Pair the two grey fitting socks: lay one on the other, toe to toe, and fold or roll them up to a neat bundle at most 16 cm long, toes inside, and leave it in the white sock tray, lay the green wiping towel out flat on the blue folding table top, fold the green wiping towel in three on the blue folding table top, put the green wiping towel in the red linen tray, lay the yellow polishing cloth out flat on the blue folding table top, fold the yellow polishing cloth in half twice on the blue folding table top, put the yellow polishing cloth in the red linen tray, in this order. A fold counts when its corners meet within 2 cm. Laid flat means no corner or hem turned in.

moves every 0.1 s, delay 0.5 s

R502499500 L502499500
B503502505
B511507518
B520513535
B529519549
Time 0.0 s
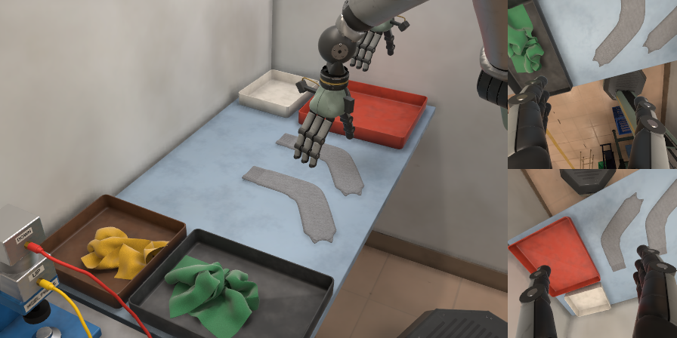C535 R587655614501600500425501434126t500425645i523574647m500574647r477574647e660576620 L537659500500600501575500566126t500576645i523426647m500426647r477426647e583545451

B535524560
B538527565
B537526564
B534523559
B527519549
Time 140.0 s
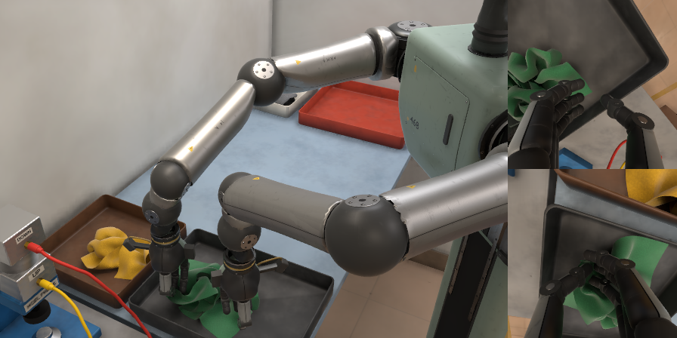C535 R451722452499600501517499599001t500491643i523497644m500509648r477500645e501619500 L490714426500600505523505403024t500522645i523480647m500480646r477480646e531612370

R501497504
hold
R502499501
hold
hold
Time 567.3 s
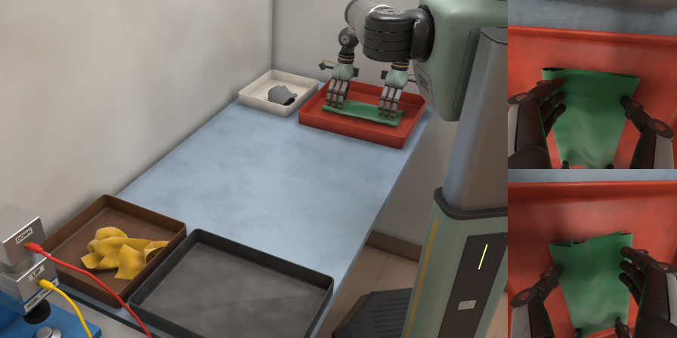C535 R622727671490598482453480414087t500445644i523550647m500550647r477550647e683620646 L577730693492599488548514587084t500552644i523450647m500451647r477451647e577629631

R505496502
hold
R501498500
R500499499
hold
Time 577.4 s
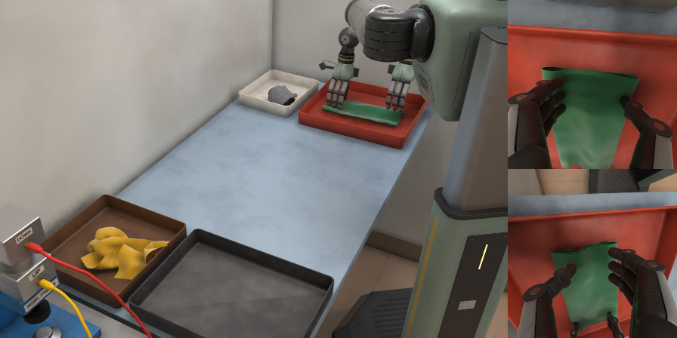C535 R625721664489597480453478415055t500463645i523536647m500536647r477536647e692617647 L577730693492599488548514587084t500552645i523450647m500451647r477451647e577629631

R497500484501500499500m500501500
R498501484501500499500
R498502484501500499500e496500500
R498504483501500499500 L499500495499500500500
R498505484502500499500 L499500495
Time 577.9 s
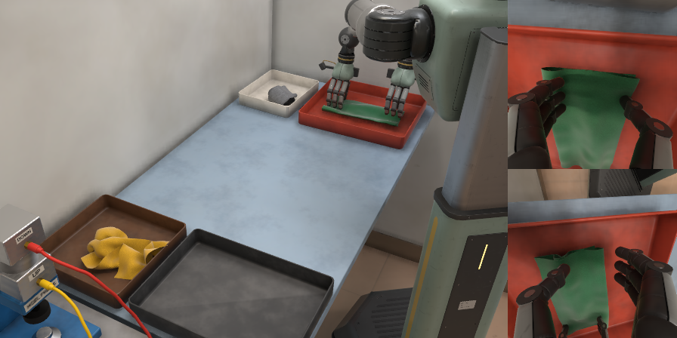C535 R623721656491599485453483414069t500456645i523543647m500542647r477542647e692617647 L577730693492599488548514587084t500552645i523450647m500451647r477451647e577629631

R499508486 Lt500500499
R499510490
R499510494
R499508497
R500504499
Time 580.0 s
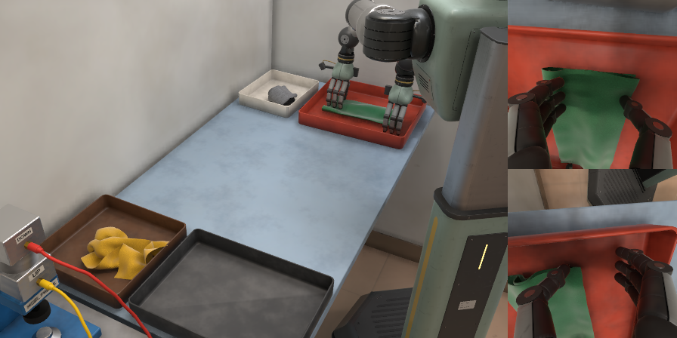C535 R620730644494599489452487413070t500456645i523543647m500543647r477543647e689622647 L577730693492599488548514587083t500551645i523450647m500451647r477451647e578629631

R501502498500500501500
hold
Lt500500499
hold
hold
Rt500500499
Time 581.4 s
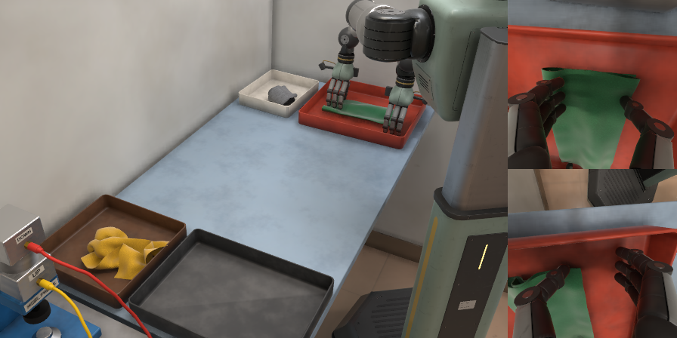C535 R620731644494599489452487413070t500455644i523543647m500543647r477543647e689623647 L577730693492599488548514587083t500552645i523450647m500451647r477451647e578629631

R500500498
R500500497
R499500496
R499500496
R499500496
R499500496
R499500496
R499500496t500501500
Lt500501500
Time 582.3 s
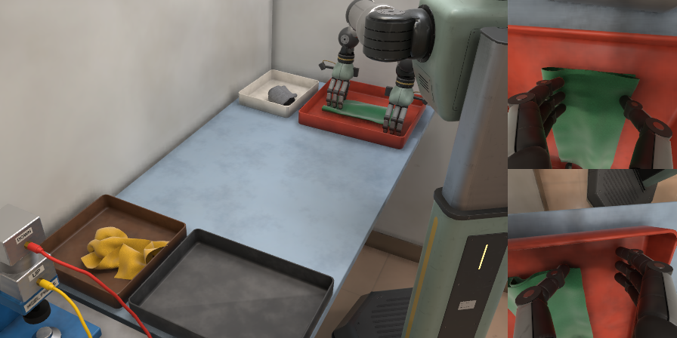C535 R620730643494599489452487413070t500455645i523543647m500543647r477543647e689623647 L577730693492599488548514587083t500551645i523450647m500451647r477451647e578629631

R500500498
hold
hold
hold
R501498499
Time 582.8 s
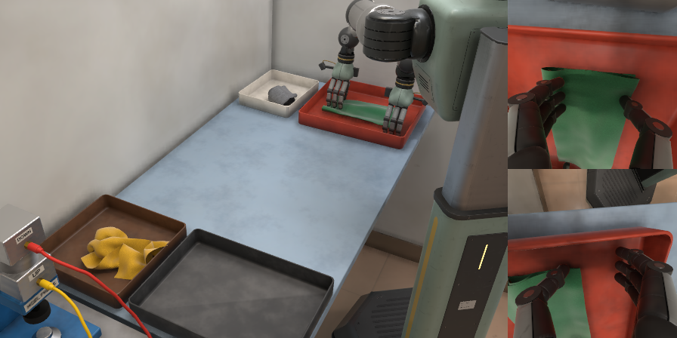C535 R620730641494599489452487413070t500455645i523543647m500543647r477543647e689623647 L577730693492599488548514587083t500551645i523450647m500451647r477451647e578629631

R501496498t500501500
R502497498
R502499498
R501500498
R500501498
R500502499
hold
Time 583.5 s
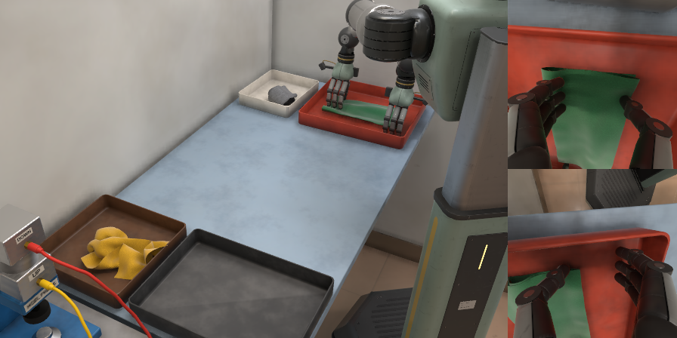C535 R620730641493599489452487413070t500455645i523543647m500543647r477543647e690623647 L577730693492599488548514587083t500552645i523450647m500451647r477451647e578629631

hold
R500500499
hold
hold
hold
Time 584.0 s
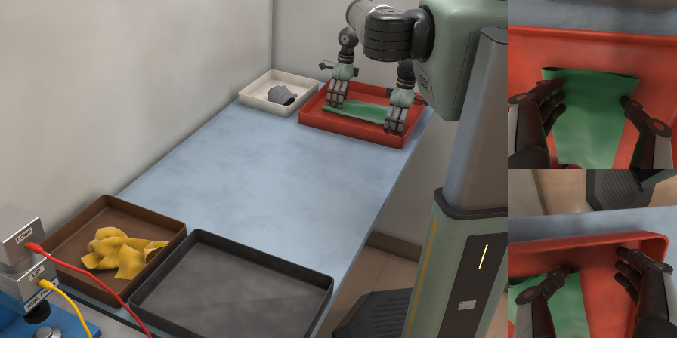C535 R620730641493599489452487413070t500455645i523543647m500543647r477543647e690624647 L577730693492599488548514587084t500552645i523450647m500451647r477451647e578629631

hold
R500500500
hold
R501501499
hold
hold
R500501499t500499500
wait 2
R500501498
R500500497
R499500497
R499500497
R499500496
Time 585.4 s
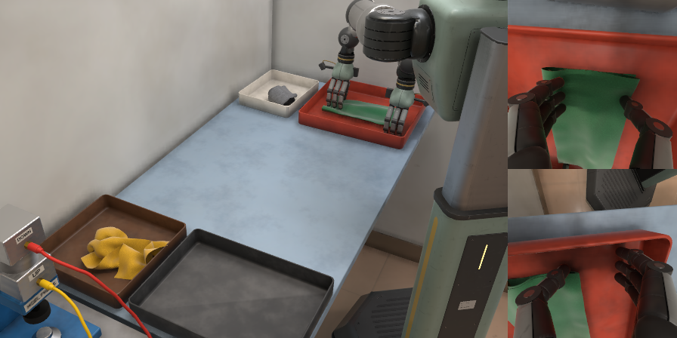C535 R620731641494599489452487413069t500456645i523543647m500543647r477543647e689624647 L577730693492599488548514587084t500552645i523450647m500451647r477451647e578629631

R499500496
R499500496t500501500
R499500497
R499500498
hold
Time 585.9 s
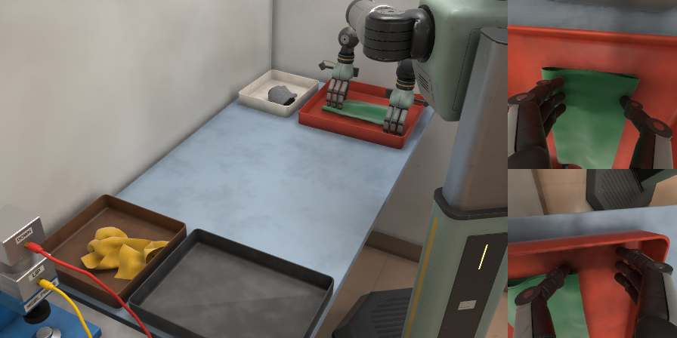C535 R620731640494599489452487413071t500454645i523543647m500543647r477543647e689624646 L577730693492599488548514587084t500552645i523450647m500451647r477451647e578629631

Rt500502500
hold
hold
R500498499
R501496499
R501494500
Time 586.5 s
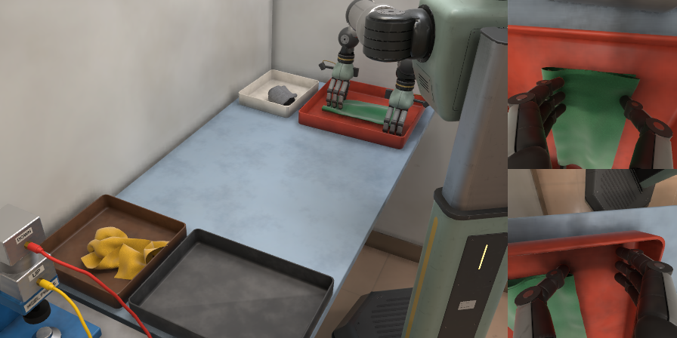C535 R619731639494599489452487413070t500455645i523543647m500543647r477543647e689624646 L577730693492599488548514587084t500552645i523450647m500451647r477451647e578629631

R501493501t500499500
R500493501 Lt500500501
R500495500
R500497499
Lt500500499
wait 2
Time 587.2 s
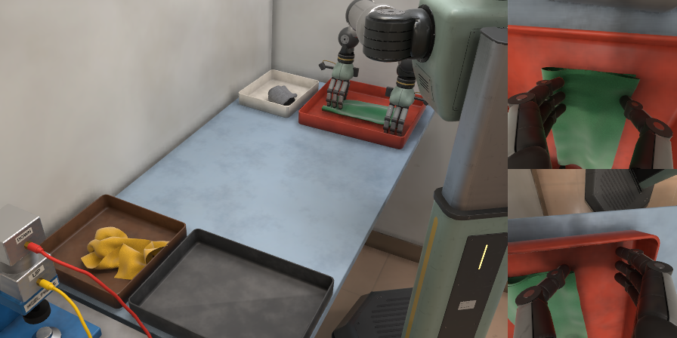C535 R620728639493599489452487413069t500456645i523543647m500543647r477543647e690623647 L577730693492599488548514587084t500552645i523450647m500451647r477451647e578629631

R501495500t500504500i500497500m500497500r500497500
R501490502t500507500i500493500m500493500r500493500
R502487505t500510500i500490500m500490500r500490500 Lt500500501
R503486507501500499500t500512500i500488500m500488500r500488500
R503488512502500498500t500502500i500499500m500499500r500499500 Lt500500501
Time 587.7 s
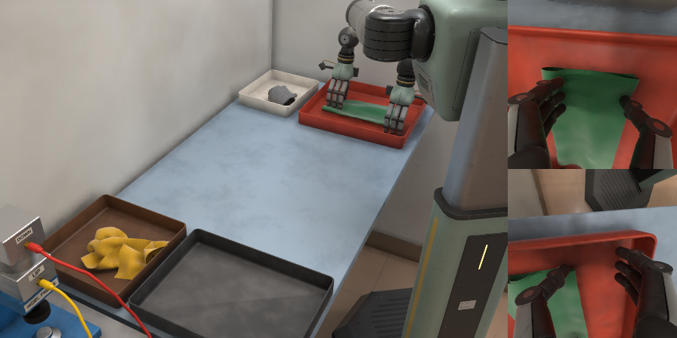C535 R620728639493599489452487413070t500455645i523543647m500543647r477543647e690622647 L577730693492599488548514587083t500551645i523450647m500451647r477451647e578629631

R504492516503500498500t500506499i500497499m500497499r500497499
R504495518504500498500t500502500i500498500m500497500r500498500
R505496519504500498500t500505500i500495500m500495500r500495500
R505497518503500498500t500501500i500499500m500499500r500499500
R505497517503500498500t500505499i500497499m500498499r500497499
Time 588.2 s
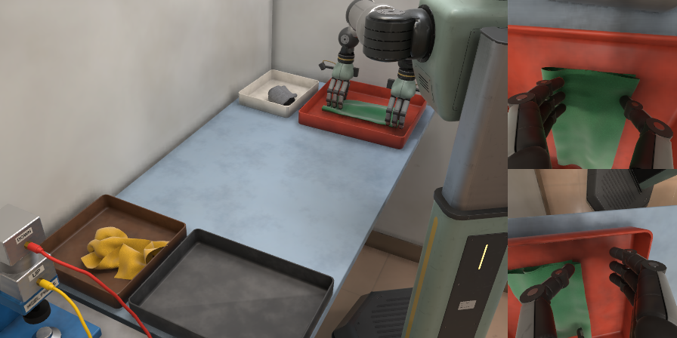C535 R621721644495599491452489413050t500465645i523533647m500533647r477533647e691618647 L577730693492599488548514587083t500552645i523450647m500451647r477451647e578629631

R504498518503500498500t500502500i500498500m500499500r500498500
R504499519503500499500t500502500m500498500
R504499519503500499500t500500501i500500501m500499500 Lt500501500
R504499519503500498500t500502500i500499500
R503499518503500498500t500500501e492495501
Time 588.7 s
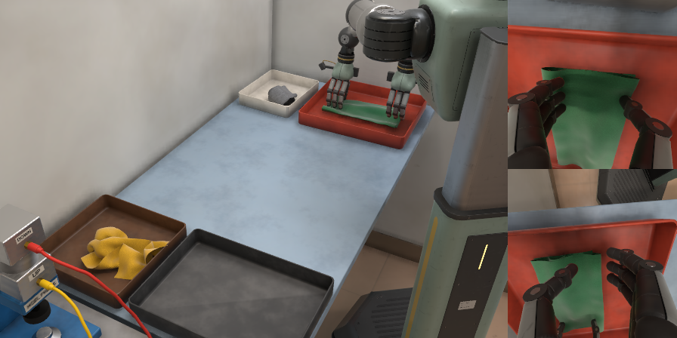C535 R623720654498600496452496412043t500469645i523530646m500530647r477530646e690615647 L577730693492599488548514587083t500551645i523450647m500451647r477451647e578629631

R503499517503500498500
R504499517504500498500t500499500
R505500518505500498500
R505502518505500498500
R505503517505500498500
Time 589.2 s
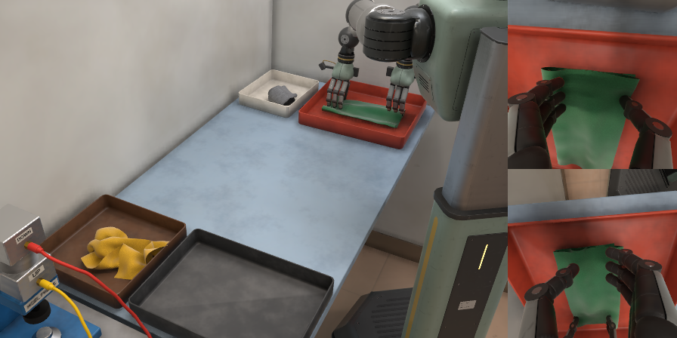C535 R626720665502600502452502412040t500471645i523528647m500528646r477528647e688613647 L577730693492599488548514587083t500551645i523450647m500451647r477451647e578629631

R503506515505500497500
R501508513505500497500
R500509508504500498500
R500508502
R500505499
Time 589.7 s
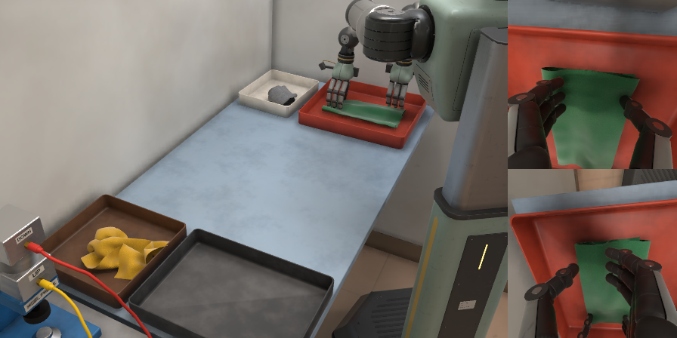C535 R628720675505599509452511413040t500470645i523528646m500528646r477528647e685613647 L577730693492599488548514587083t500551645i523450647m500451647r477451647e578629631

hold
Lt500502500
hold
hold
R500500499
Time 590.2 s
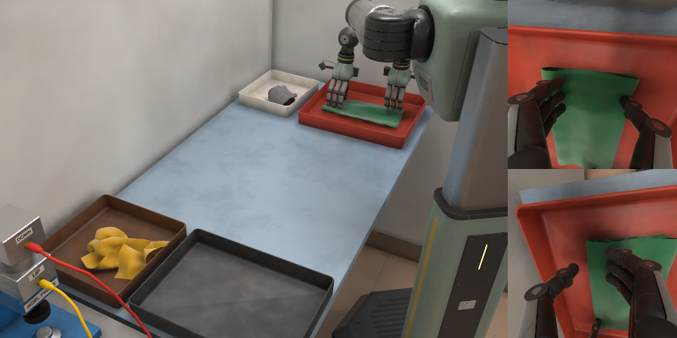C535 R628725679508599514453516413040t500470645i523528646m500528646r477528647e682616646 L577730693492599488548514587083t500551645i523450647m500451647r477451647e578629631

R500501498
R501503498
R501503498
R500503498 Lt500502499
R499503497
R499503496
R499503496 Lt500501500
R499503496
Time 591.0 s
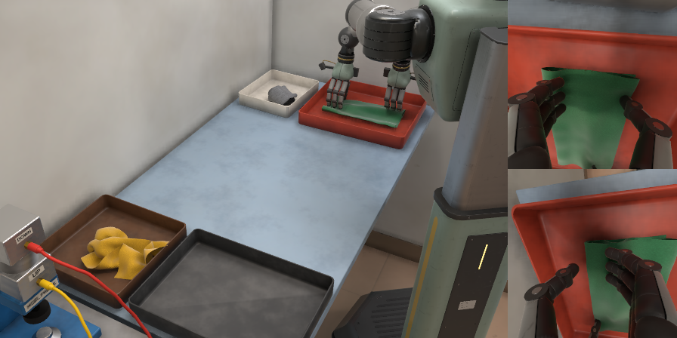C535 R628726678508599514453516413040t500470645i523528646m500528646r477528647e682616646 L577730693492599488548514587084t500552645i523450647m500451647r477451647e578629631

R500503497
R500503497
R499502497
R499501497 Lt500500501
hold
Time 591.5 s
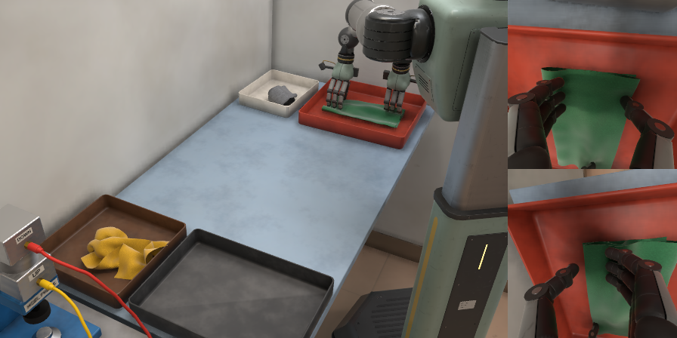C535 R628728677508599514453516413040t500470645i523528646m500528646r477528647e681618646 L577730693492599488548514587084t500552644i523450647m500451647r477451647e578629631

R500500498i500501500
hold
hold
hold
hold
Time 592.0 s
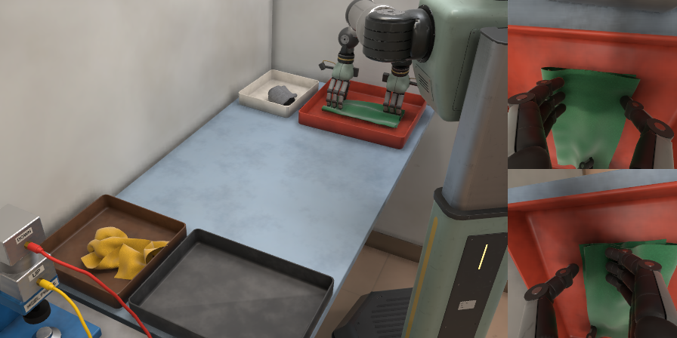C535 R627729676508599514453516413040t500470645i523527646m500528646r477528647e681619646 L577730693492599488548514587084t500552645i523450647m500451647r477451647e578629631

hold
R500500499
hold
hold
R500500500
hold
R501500499
R501500499
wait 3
R500498499
R500495499
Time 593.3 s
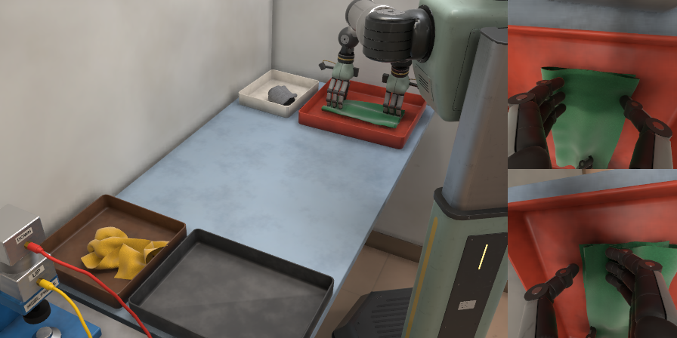C535 R627730676508599514453516413040t500470645i523528646m500528646r477528647e680619646 L577730693492599488548514587083t500552645i523450647m500451647r477451647e578629631

R500491499500500501500
R500486497498500502500
R500484493495500503500
R499486487493500504500
R498489482492500504500
R497492480492500504500
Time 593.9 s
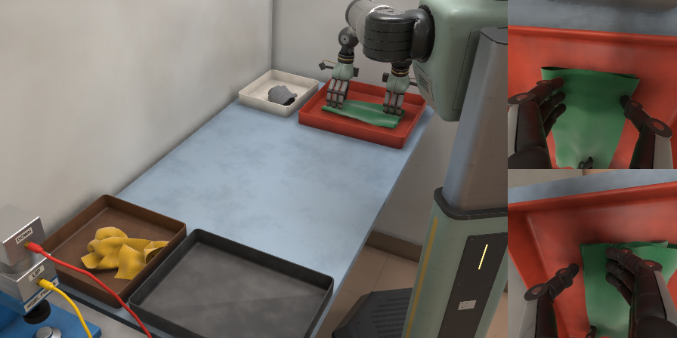C535 R627727676507599514452516413040t500470645i523528646m500528646r477528647e681618646 L577730693493599488548514587083t500552645i523450647m500451647r477451647e578629631

R496495479492500504500 Lt500500499
R496498479493500504500
R497500479495500503500
R497501478495500503500
R496502477495500503500
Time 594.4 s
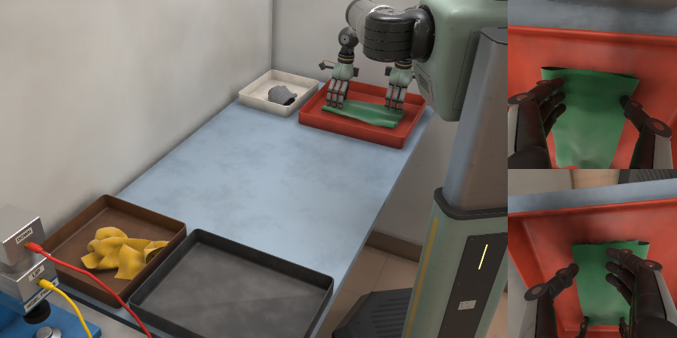C535 R626722669501600502452502412040t500470645i523528646m500528646r477528647e688615647 L577730693492599488548514587083t500552645i523450647m500451647r477451647e578629631

R496503478495500502500 Lt500500501
R495503479495500502500
R495505480494500503500
R497508481494500504500e504508500
R499509488496500503500
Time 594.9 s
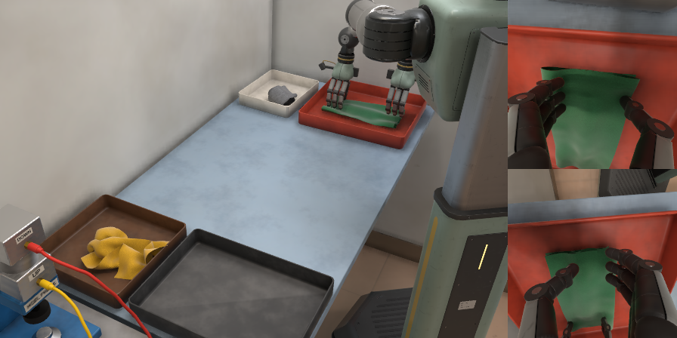C535 R624722657494599492452490413040t500470645i523528646m500528646r477528647e692618647 L577730693492599488548514587084t500552644i523450647m500451647r477451647e578629631

R500508495498500501500
R500505498
hold
hold
hold
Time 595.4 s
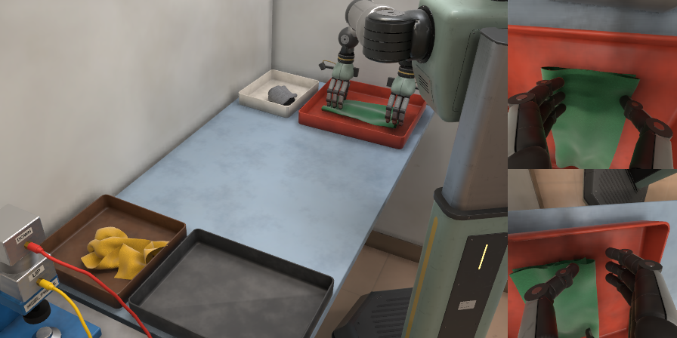C535 R622726647489598482453479414040t500470645i523528646m500528646r477528647e694622647 L577730693492599488548514587083t500552645i523450647m500451647r477451647e577629631

R500500499
R500501498
R500502497
R500502497499500500500
R500502497
R500502497
R499502497
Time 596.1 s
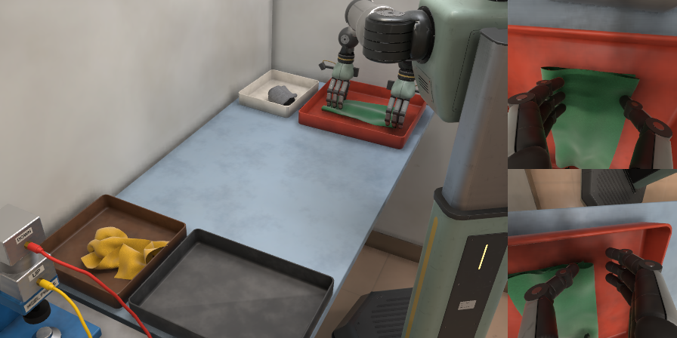C535 R621727647489598482453479414040t500470645i523528646m500528646r477528647e694623647 L577730693492599488548514587083t500551645i523450647m500451647r477451647e577629631

R499501498
R500501498
R500502497
R499502497
R498501497
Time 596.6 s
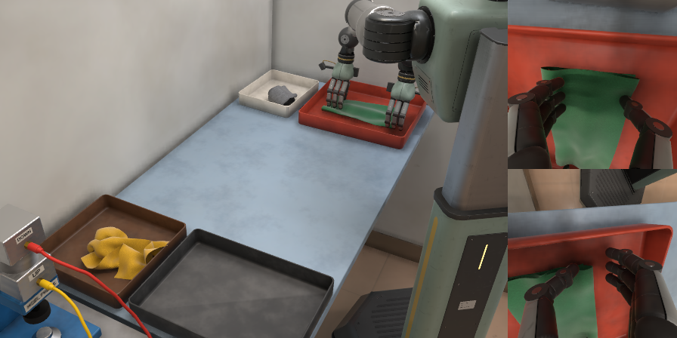C535 R621729646489598481453478415040t500470645i523528646m500528646r477528647e693624647 L577730693492599488548514587083t500551645i523450647m500451647r477451647e577629631

R498500497
R499500496 Lt500501500
R499500496
R499500496
R498500497
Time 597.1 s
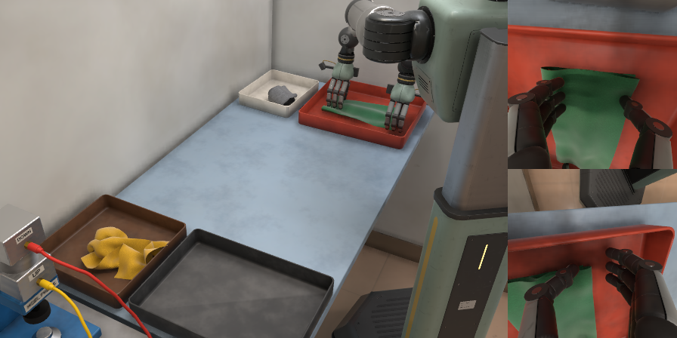C535 R621730645489598481453478415040t500470645i523528646m500528646r477528647e693625647 L577730693492599488548514587083t500551645i523450647m500451647r477451647e577629631

R498500497
R499499497
R499499496
hold
R500500497
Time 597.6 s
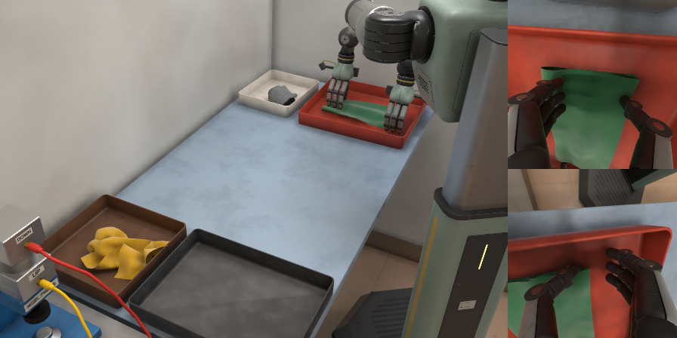C535 R620730643489598481453478415040t500470645i523528646m500528646r477528647e692626646 L577730693492599488548514587083t500552645i523450647m500451647r477451647e577629631

R500500498
hold
hold
hold
R500498499
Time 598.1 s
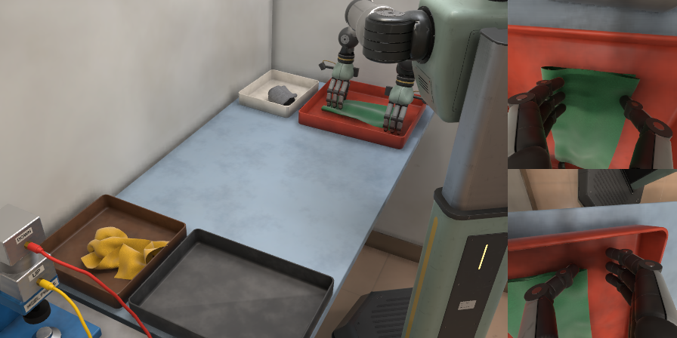C535 R619730642489598481453478415040t500470645i523528646m500528646r477528647e692626646 L577730693492599488548514587083t500552645i523450647m500451647r477451647e577629631

R500495498t500501500
R500492498500500499500
R500490498
R500490500
R501491503
R502492505
R503492505
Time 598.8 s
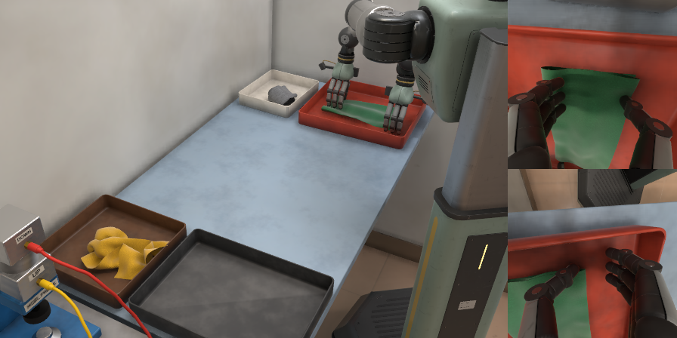C535 R619729642490598481453478415040t500470645i523528646m500528646r477528647e692625647 L577730693492599488548514587083t500552645i523450647m500451647r477451647e577629631

R503493506
R503495506
R502496505
R502497503
R501498501
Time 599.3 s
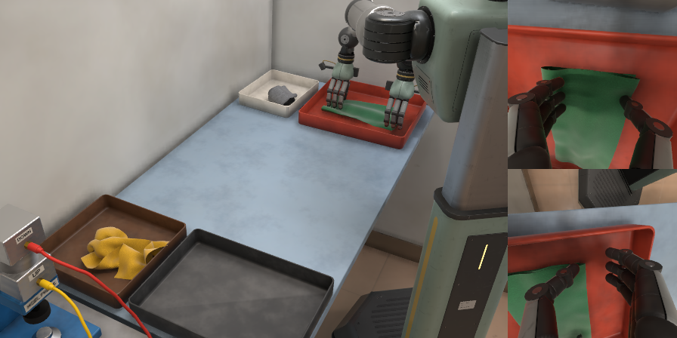C535 R620725643490598481453478415040t500471645i523528646m500528646r477528647e693622647 L577730693492599488548514587084t500552645i523450647m500451647r477451647e577629631

R501499500
hold
hold
R500495500502499500500 L499495495
R499490501504499499500 L498490494
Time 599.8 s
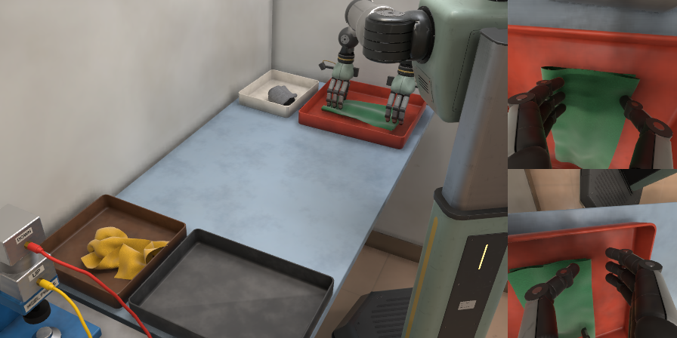C535 R621723646490598481453478415040t500471645i523528646m500528646r477528647e694621647 L577730693492599488548514587084t500552645i523450647m500451647r477451647e577629631

R498486504505500498500 L496484493501500499500
R497484506505500497500 L496480491503500498500t500499500
R497484510505500497500 L493477490505500498500
R497485513505500497500 L492478488505500497500
R498486513506500497500 L492478488504500497500
R497488511505500497500 L493479489503500498500
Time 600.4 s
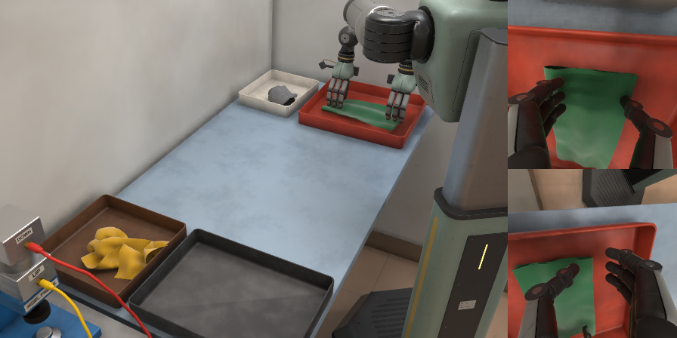C535 R621719648492599485453483413040t500471645i523528646m500528646r477528647e693618647 L577726692493599488548514587084t500552645i523450647m500451647r477451647e571625631

R497488511505500498500 L494480489503500498500
R498488510505500498500 L495481488503500498500
R498490507504500498500 L495484490502500499500
R499493505503500498500 L497489492501500499500
R500496502 L499494495
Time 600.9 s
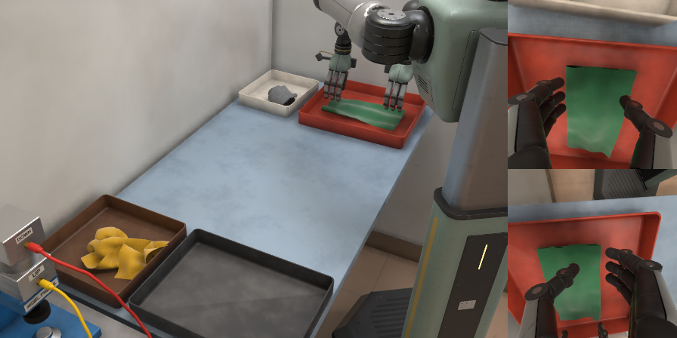C535 R619712654497600494453493412040t500471645i523528646m500528646r477528647e688611647 L573716687497600496548505588083t500552645i523450647m500451647r477451647e548612627

hold
hold
hold
R504502501499500501500 L498500499499500499500
R508506505498500502500 L495501499498500497500
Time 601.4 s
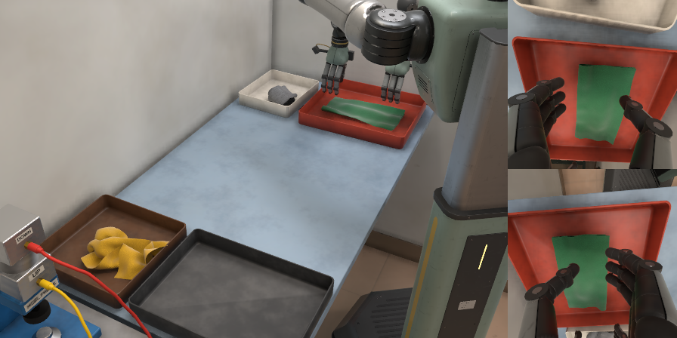C535 R618707659501600501452501412040t500471645i523528646m500528646r477528647e685608647 L570708683499600501548500588083t500552645i523450647m500451647r477451647e538607623

R512510509497500502500e509505501 L492502499497500494500
R514513511495500502500 L490502499496500493500
R514514511495501503500 L489502499496500492500
R513514511495501503500 L489503499496500492500
R513514510495500503500 L489504499496500492500
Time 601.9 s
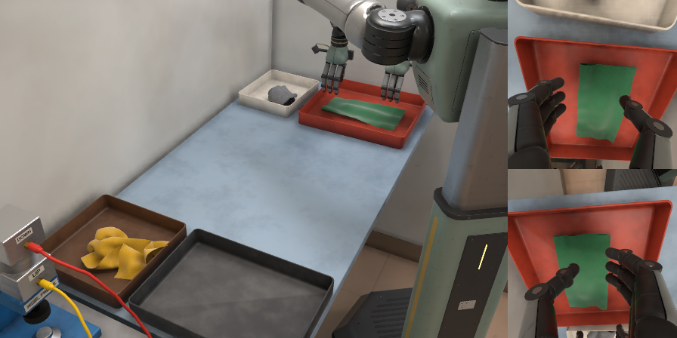C535 R619708659500600500453500412040t500471645i523528646m500528646r477528647e687609647 L570708683501600499548500588083t500552645i523450647m500451647r477451647e537608623

R513515509495500503500 L489505499496500491500
R512515508496500503500 L486507499495500490500
R510514506496500502500 L484509498494500490500
R508514505497500502500 L486509498494500490500
R507514504498500502500 L490507499495500490500
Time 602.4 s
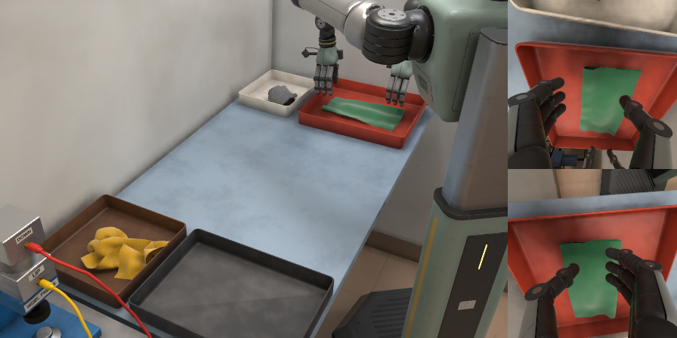C535 R626715665495599491452490413040t500471645i523528646m500528646r477528647e692614647 L564710683515599492548500588083t500552645i523450647m500451647r477451647e535611622

R506513503499500501500 L495502499497500494500
R504510502 L499499498499500498500
R502505500
hold
R500499499
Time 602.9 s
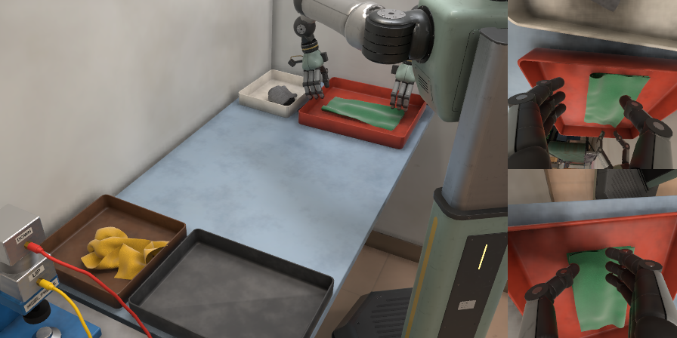C535 R631724669491598483453481414040t500471645i523528646m500528646r477528647e695620647 L556715683533593481548501588083t500552645i523450647m500451647r477451647e543619625

hold
hold
hold
L502499496
hold
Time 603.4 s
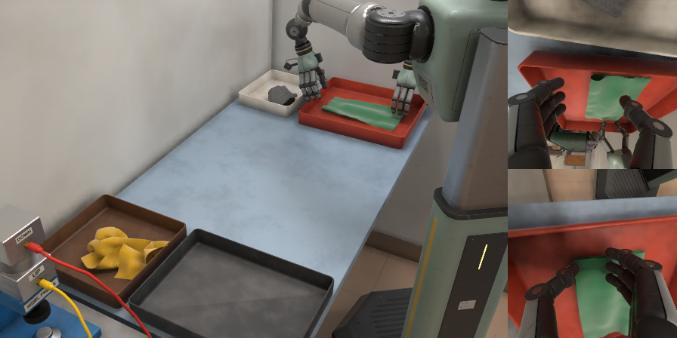C535 R632728670490598483453480414040t500471645i523528646m500528646r477528647e694621647 L555716683536591480548500588083t500552645i523450647m500451647r477451647e545620626

hold
hold
R501500500
R501501500
R501502499
R501503500
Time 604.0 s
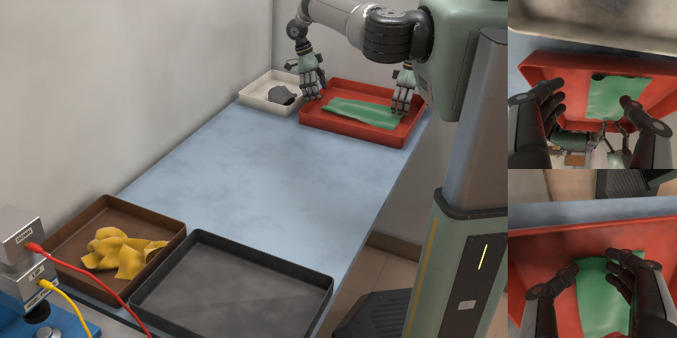C535 R632728671490598483453480414040t500471645i523528646m500528646r477528647e694621647 L556716683536591480548500588083t500552645i523450647m500451647r477451647e544620626

R502504500
R502503500
R502502500
R501502500
R501501499499500500500
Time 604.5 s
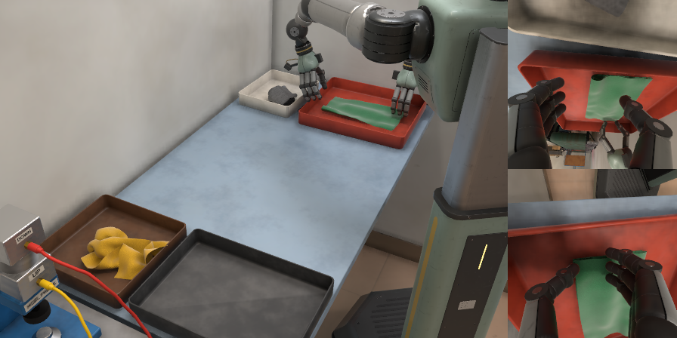C535 R632729671490598483453480414040t500471645i523528646m500528646r477528647e694622647 L556716683536591480548500588083t500552645i523450647m500451647r477451647e544620626

hold
Rt500499500
hold
hold
hold
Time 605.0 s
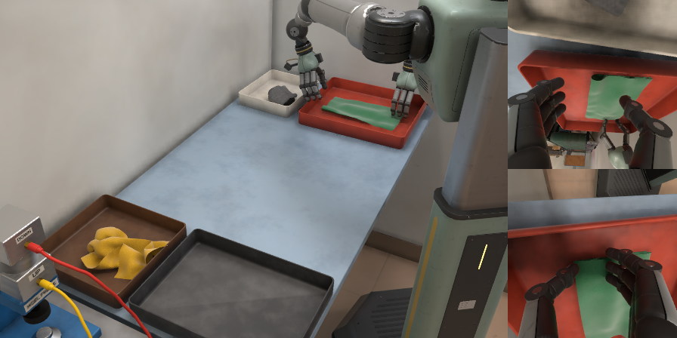C535 R632730672490598482453479414040t500471645i523528646m500528646r477528647e693623647 L556716683536591480548500588083t500552645i523450647m500451647r477451647e544620626

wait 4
R501500499
hold
R501500499
R501500499
hold
hold
hold
Rt500499501
hold
hold
R501501498
hold
R501500499500500500500t500498500
hold
hold
R501495498
R501490498
R500485497501500500500
R499482496502500499500t500501500
R497479496503500499500t500501500
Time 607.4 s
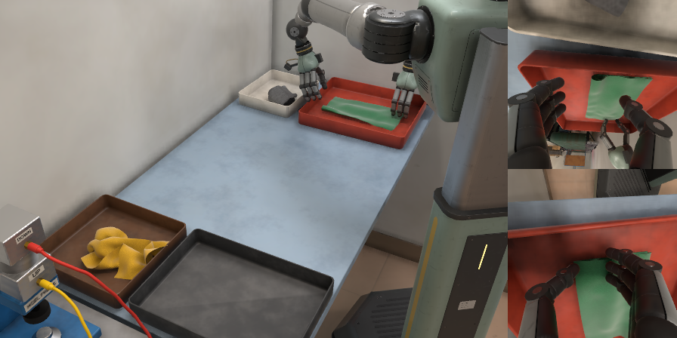C535 R632731672491598482453480414039t500471645i523528646m500528646r477528647e693623647 L556716683536591480548500588083t500552645i523450647m500451647r477451647e544620626

R495480496503500498500
R493482495503500498500
R490483493503500498500 L501499497
R489485492503500499500
R489487492502500499500
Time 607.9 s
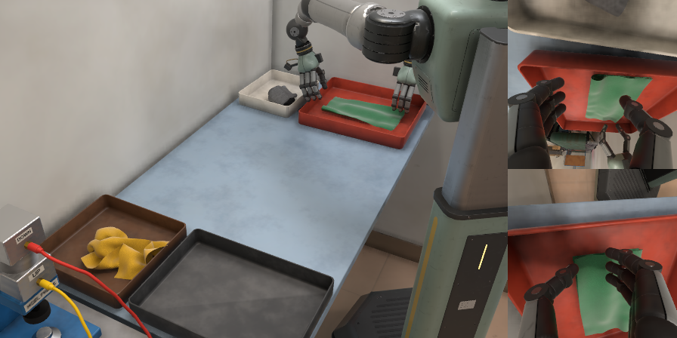C535 R632722670492599485453483414040t500470645i523528646m500528646r477528647e695618647 L556716683536591480548500588083t500552645i523450647m500451647r477451647e544620626

R491490493502500499500
R493492495
R497496497
hold
hold
